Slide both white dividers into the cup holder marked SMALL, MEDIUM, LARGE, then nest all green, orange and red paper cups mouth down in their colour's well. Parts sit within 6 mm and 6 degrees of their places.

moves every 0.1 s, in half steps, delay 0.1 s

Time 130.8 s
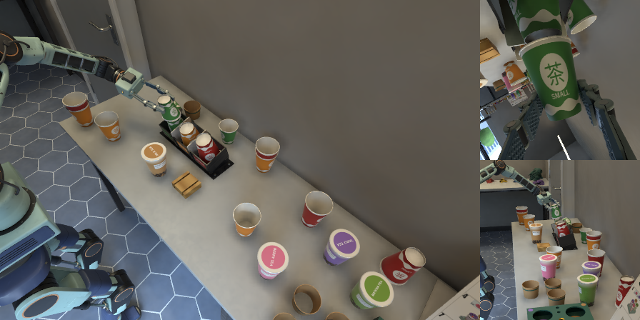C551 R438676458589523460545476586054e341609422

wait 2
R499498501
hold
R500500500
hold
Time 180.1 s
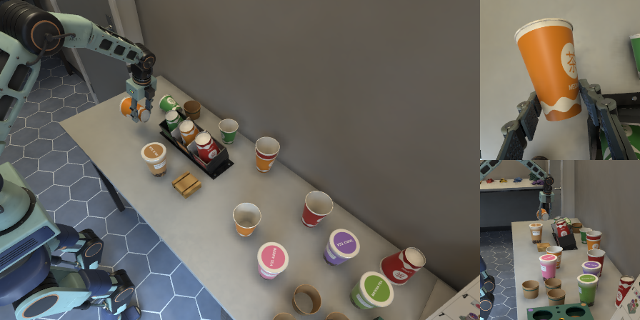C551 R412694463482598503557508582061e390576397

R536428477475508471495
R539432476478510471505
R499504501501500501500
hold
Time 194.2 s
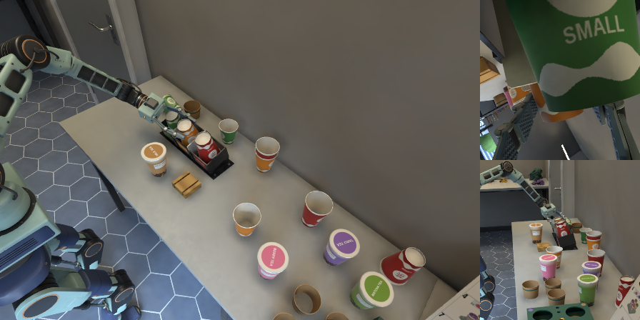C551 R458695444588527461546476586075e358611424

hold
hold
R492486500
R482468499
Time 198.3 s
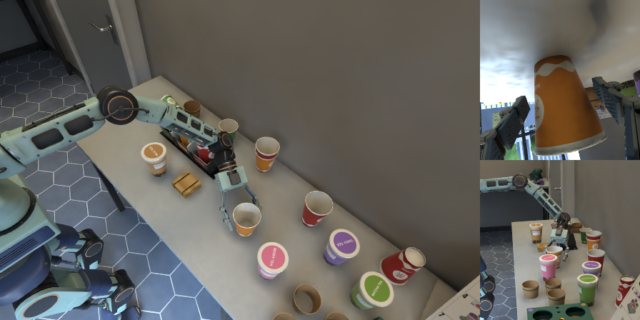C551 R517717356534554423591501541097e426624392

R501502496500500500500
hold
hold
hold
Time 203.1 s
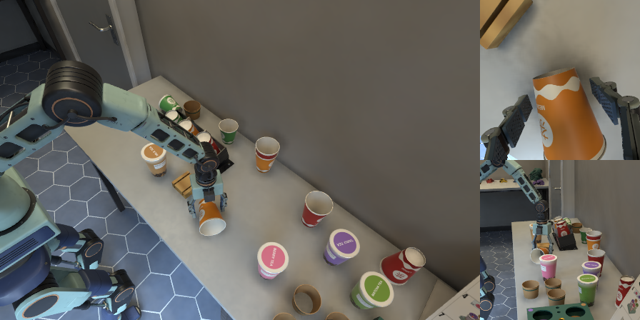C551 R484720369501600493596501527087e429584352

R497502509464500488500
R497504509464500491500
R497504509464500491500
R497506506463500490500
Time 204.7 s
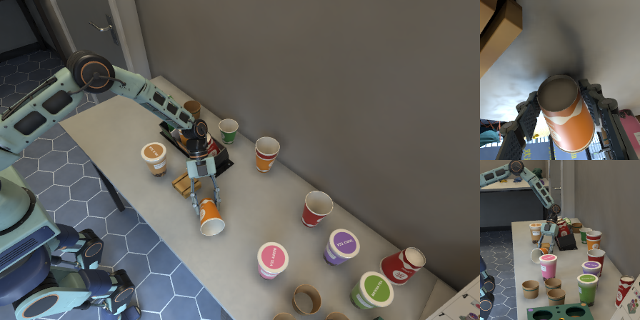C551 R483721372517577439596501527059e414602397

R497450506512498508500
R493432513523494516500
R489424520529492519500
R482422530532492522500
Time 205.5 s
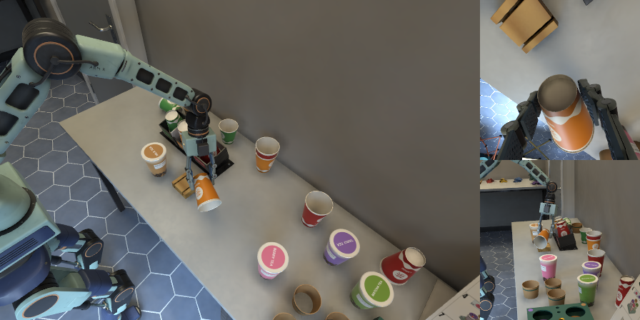C551 R478694383502595470592510539058e413576375

R473436552533492520500
R473438552533492520500
R473440554533492518500
R473442557533490518500
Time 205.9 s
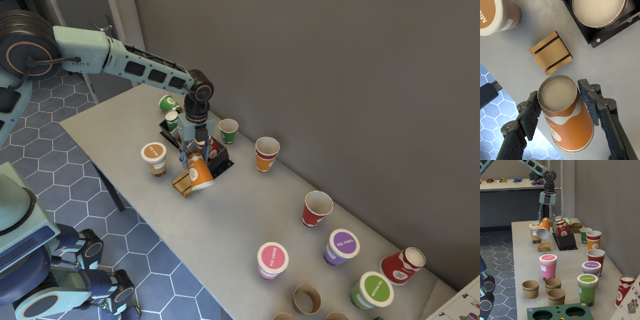C551 R472680394490599494587512547058e411568364

R472446556534490516500
R473448557534492516500
R472452559534492516500
R473456557536492515500
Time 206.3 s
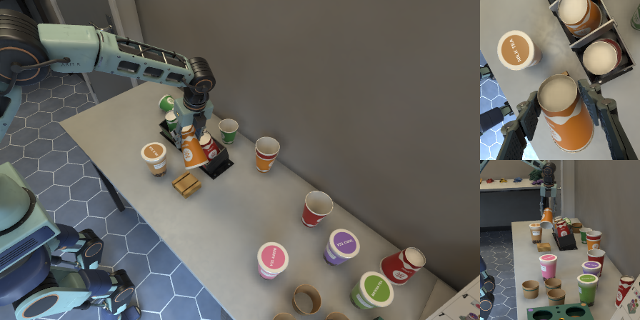C551 R466668407478596517583509556058e411565356

R473460554536492515500
R473464554534492513500
R474470556536492512500
R476474551536492512500
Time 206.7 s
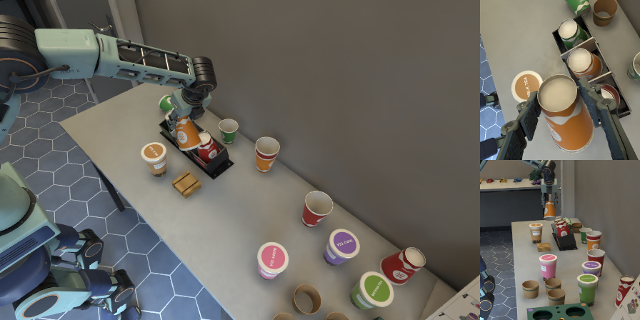C551 R459659421466584542578500563058e413566350

R478480549537494510500
R480488547537494510500
R483498544537494510500
R485508541537496510500
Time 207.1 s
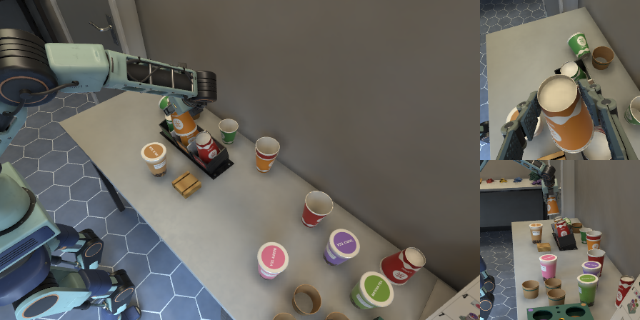C551 R455656431458567561575487565058e418570345

R489522534536496509500
R494532527534496508500
R499536518524498507500
R503534508514500502500
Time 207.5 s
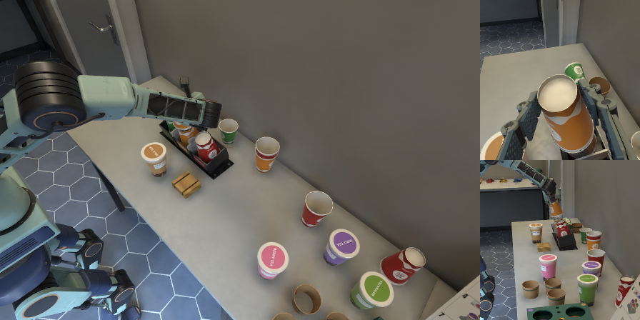C551 R453661437453549573574477563058e426578341

R502520504507500501500
hold
hold
hold
R504526504
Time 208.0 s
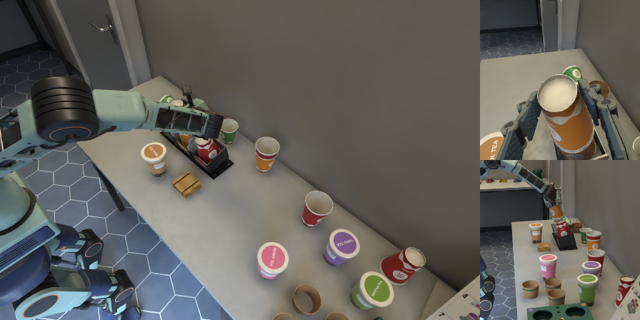C551 R453664438452545575574475562058e430583340

R509554508e522534515
R516582515e532556522
R519596518500500500505e536572523
R516590515e532570519
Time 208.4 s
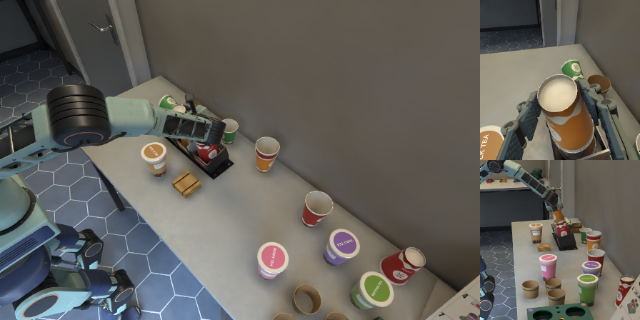C551 R456677441452545575574475562058e436595344

R513570512e522554515
R509542508e512532511
R504522504
R503510503
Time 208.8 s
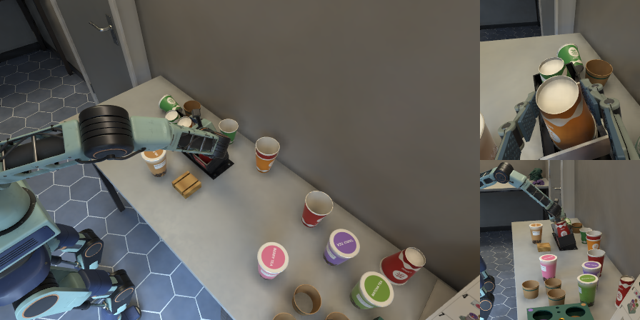C551 R458690443452545575574475562063e440604346

R501506501500500500514
hold
R500502500
hold
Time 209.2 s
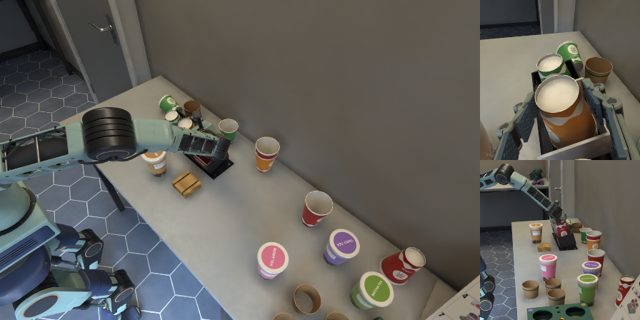C551 R458692443452545575574475562077e440605347

hold
hold
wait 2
R501486493
R502466483500502500500
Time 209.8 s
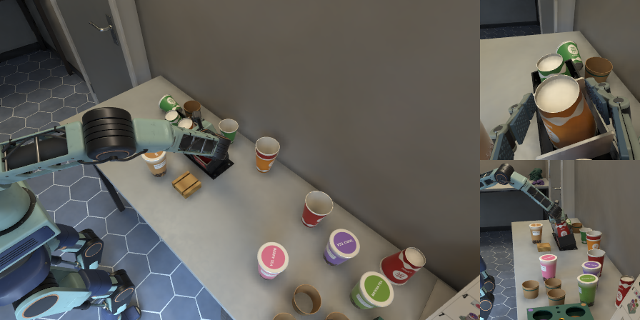C551 R458691443452545575574475562077e440605347

R506442470500506500500
R512428462500510503500
R534440453502522507500
R558460448502532510507
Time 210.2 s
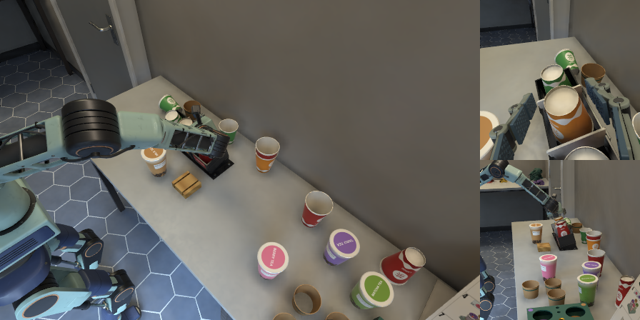C551 R462677435459544580581476554077e435592338

R578480444503534511500
R591494446503536511515
R598504447503536511500
R599508448503534508512e508520474
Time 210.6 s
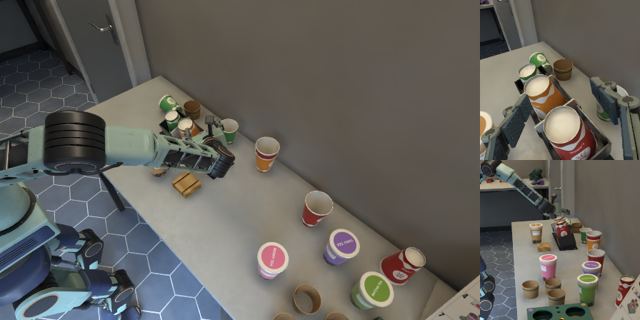C551 R481675423479540589594483530093e435593327

R601514452503534508500
R604518455502534510511
R604520458502536510500
R601522464503536508506
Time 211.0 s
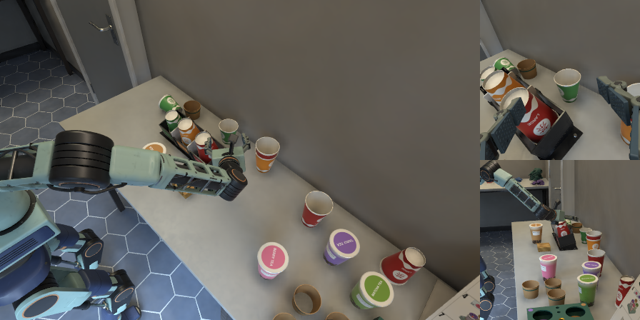C551 R501678413496538592599489509110e437598324

R604528469503538508500
R603530476502538510500
R589532494502538510500
R572530511500536508500
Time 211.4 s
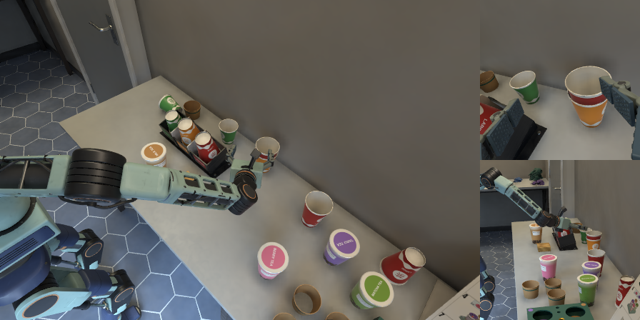C551 R525685407521537591598498478114e441609323

R547524523500526506500
R523518528500516503500
R510510518
hold
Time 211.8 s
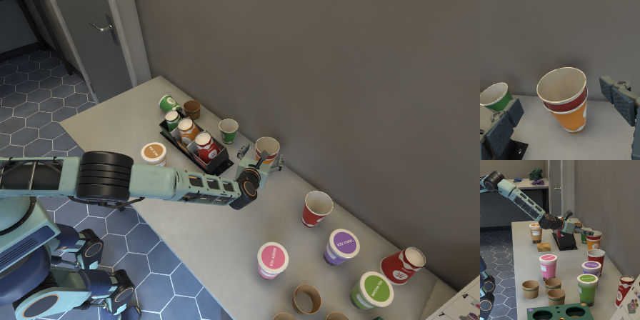C551 R532689411531537587594501466114e442612326

hold
R499498501
hold
hold
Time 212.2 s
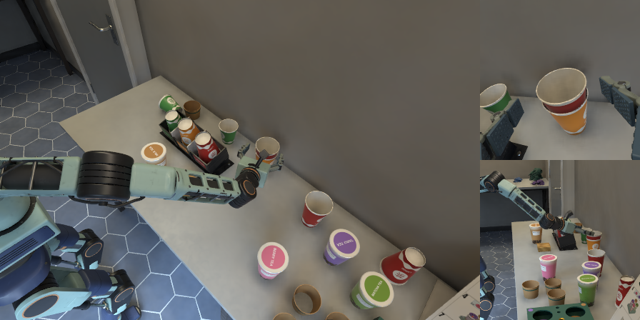C551 R532689412532537587594501465114e442612326

R506508520
R515514539
R520522555
R521522556
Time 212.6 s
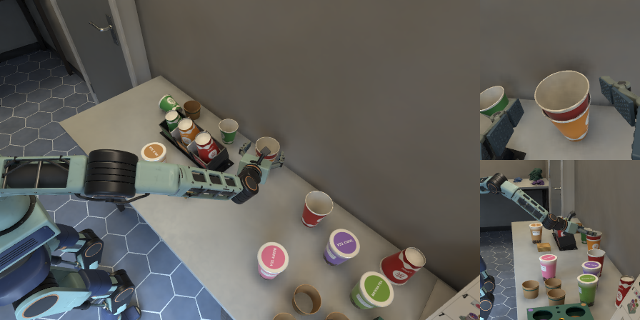C551 R535692419531538587594501466114e444617332

R515516542
R508510524500500497467
R504504510
R503502506
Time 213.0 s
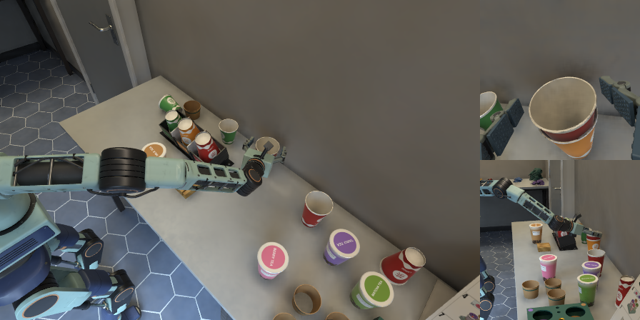C551 R537694425532537587594500466106e445623338

hold
hold
hold
hold
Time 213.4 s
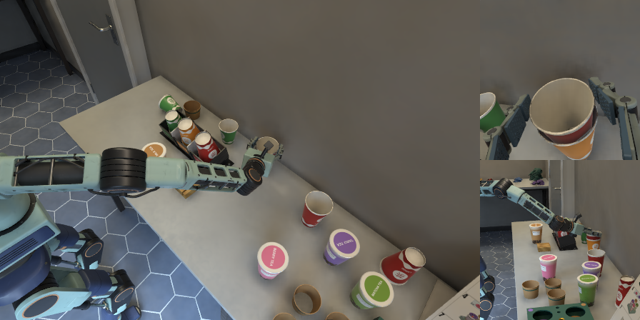C551 R537694426532537587594500466085e445623338

hold
hold
hold
R500486500
R500466500
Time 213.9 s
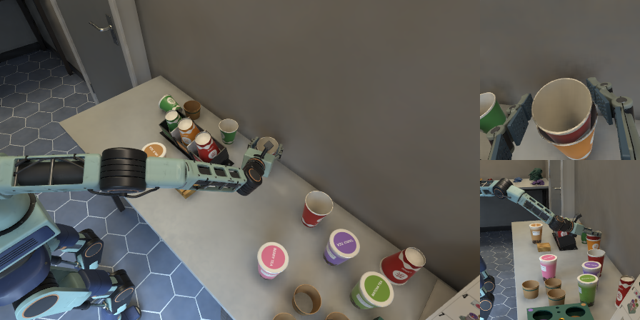C551 R537694426532537587594500466081e445622338

R500436500
R500412500
R499396501
R499394499
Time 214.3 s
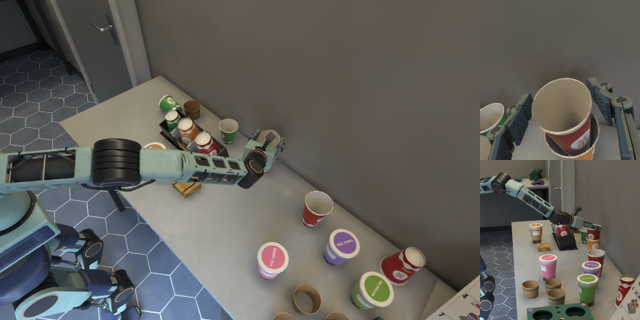C551 R537679425532537587594500465081e442609337

R493418482e479436496
R485446461e480446481
R473476433499494501500
R463500409496488502500
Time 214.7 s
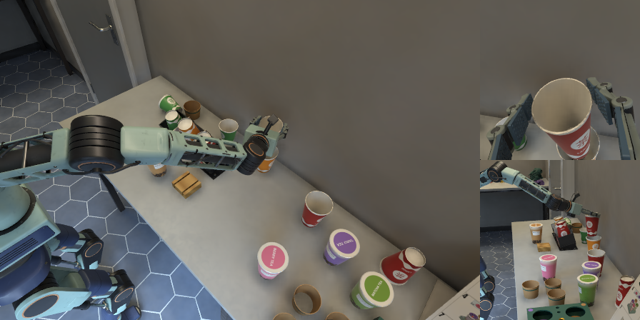C551 R535663420532538587594500466081e437597332

R459518401494486500500
R459528401496482502500
R458536402496480502500
R461540402496482502500
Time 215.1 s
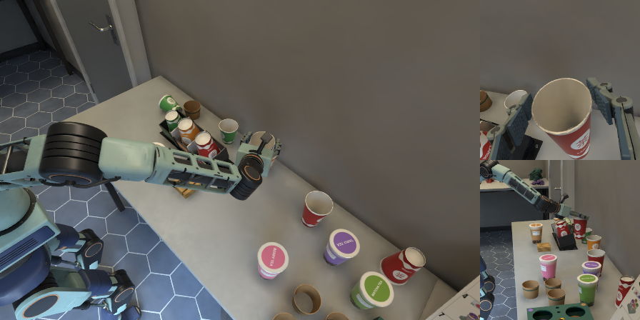C551 R526667398522541588597500476081e435595321

R460544403496482502500
R460546406496480502500
R461548408497480500500
R461550405499482501500
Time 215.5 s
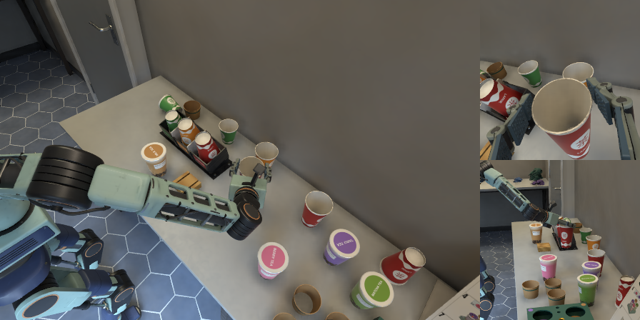C551 R517676378510544589599500489081e435600311

R462552406499482501500
R463554412499484501500
R467554422499490501500
R473550433
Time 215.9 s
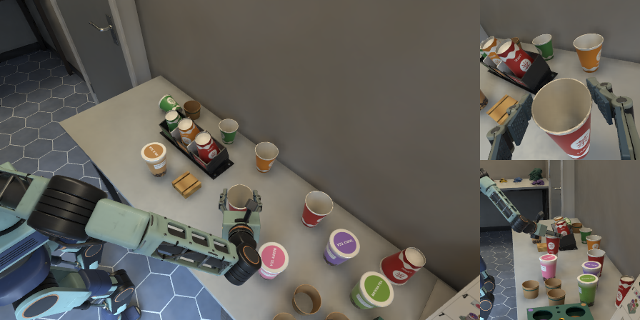C551 R509686360500544590600500500081e435607305

R482544455500498500500
R490538479497498500500
R497524506489500500500
R499510524479500499500
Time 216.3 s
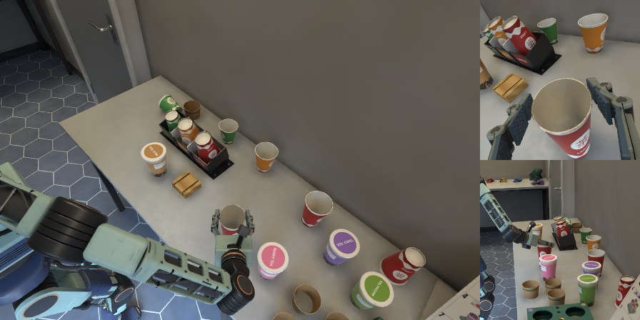C551 R505696350498545589600501502082e435613300

R498506537467500499500
R498504540462500499500
R498504542462500499500
R498506542462500499500e496440582
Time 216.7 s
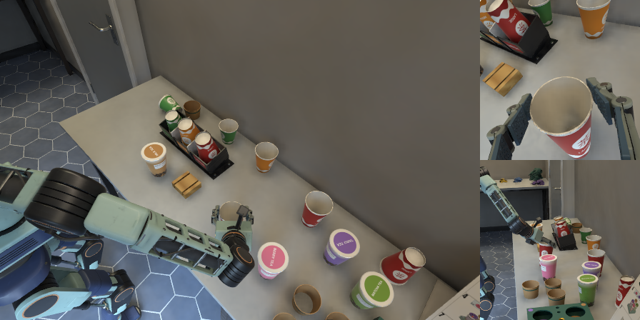C551 R504697358498566576600501502081e435598313

R498510542462500499500
R500512541460500498500
R499516538460500498500
R498518540462500499500
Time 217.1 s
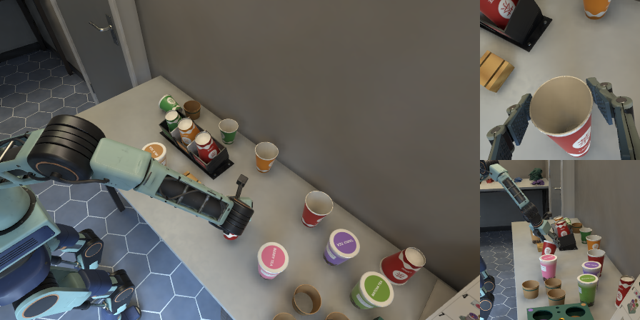C551 R504700366499585553600501501081e433589332

R497522538462500499500
R499524535459498500500
R501526534462500499500
R499528533462500499500
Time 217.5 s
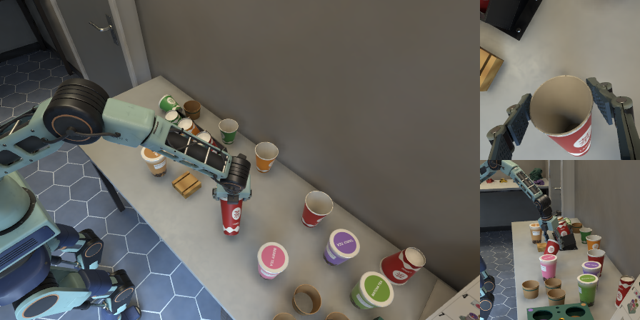C551 R504705374498596527600501502081e432589352

R496532530460500498500
R498534528460500498500
R499534524462500499500
R499534521463500498500
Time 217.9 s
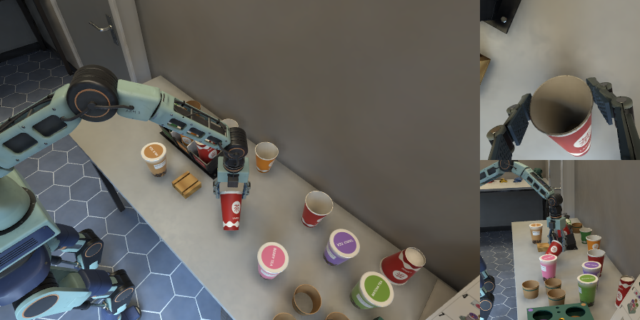C551 R504712380499600498600501501081e430598371

R499532518469500498500
R499526513476500499500
R500514503484498499500
hold
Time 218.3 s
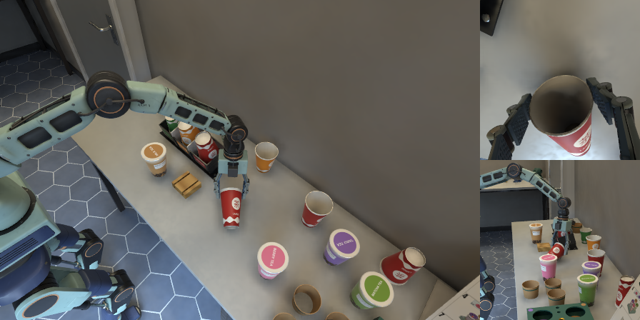C551 R504718384499597476600501501081e429608382

hold
hold
R503504503497500500500
R504506504494500500500
